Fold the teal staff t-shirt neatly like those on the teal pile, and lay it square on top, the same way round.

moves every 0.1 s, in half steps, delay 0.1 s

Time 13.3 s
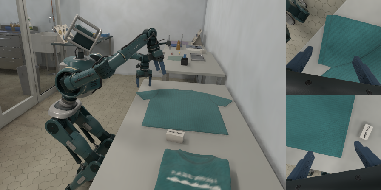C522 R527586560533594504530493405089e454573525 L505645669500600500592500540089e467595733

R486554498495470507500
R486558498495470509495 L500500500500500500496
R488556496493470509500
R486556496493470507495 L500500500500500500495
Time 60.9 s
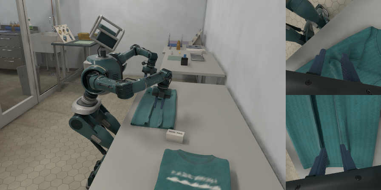C522 R529645576485599501599515495030e485597527 L511644692482598490585521549035e483591766

B504536532
B504537532
B503535531
B503534529
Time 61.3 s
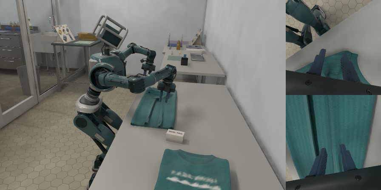C522 R539645602485599499599515505030e499597548 L509644715483598488580521557035e474591786

B503531527
B503527524
B503523520
B502518515
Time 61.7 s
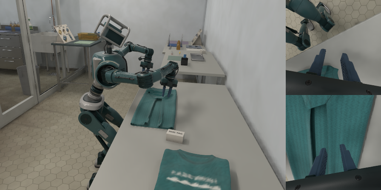C522 R544645621485599498598515512030e507597562 L506644732484598487575521562035e468591798

B501512511
R500500498 B501507506
hold
hold
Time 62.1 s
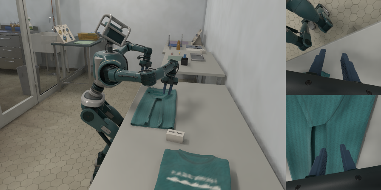C522 R546645631485599497598515515030e511597571 L505644741485598486573521565035e464591805

hold
hold
hold
R504500513500492500500 L503500492500496500500
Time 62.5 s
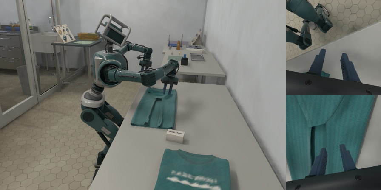C522 R546645630485599498598515515030e511597571 L505644741485598486573521565035e464591805

R509500527502484498505 L506500485502492498504
R511500538502480498500 L511502481504488499500
R513500542502478498503 L511502479504488499500
R514502548502476498500 L511500475502486498500
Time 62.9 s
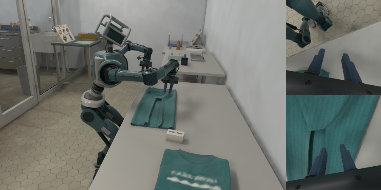C522 R547645635486599497596514524030e513597574 L506644738486598487570519569039e467590804

R517502553503472496505 L512500473503484496500
R517502557503470496500 L514502472504484497500
R517500559503470496500 L514502470504484499500
R516500561503468496500e521494553 L514500470504482499500
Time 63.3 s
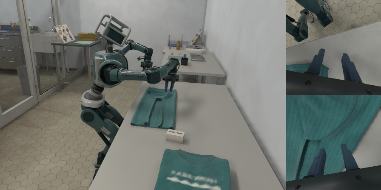C522 R551645646489599496589512543035e519597584 L509645732489599488562516577039e472587801

R518500563504466497503e521492557 L514500468504482497504
R520500565504466497500 L516502468504480497500
R520500565504466497500 L516502468504480497500
R519500567503464496500 L514502468504480497500
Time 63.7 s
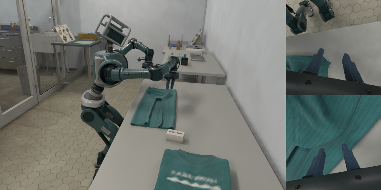C522 R555645660492600496576509564038e523596596 L512645726492599491551512585043e480583796

R519500567503464496503 L515502466504482497500e530476468
R520500565503466496500 L515502466504482497500
R520500563504466497500 L514500468504482497500
R518500563504466497500 L514500470504482497500
